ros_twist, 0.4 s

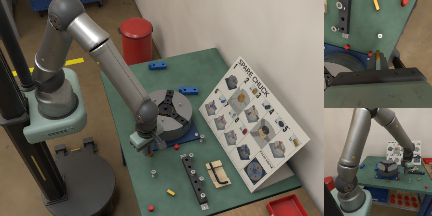R 319 -349 108, 0 -1 -100, -93 -37 1, 11. Base. Camera 155 -968 1140, 21 59 -78, 95 -31 1

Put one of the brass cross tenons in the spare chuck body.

twist: {linear: {x: 0.085, y: 0.240, z: 0.071}, angular: {x: 0.00, y: -0.01, z: -0.54}}
gripper: {position: 0.000}
cmd_vel: {linear: {x: 0.000, y: 0.000}, angular: {z: 0.000}}
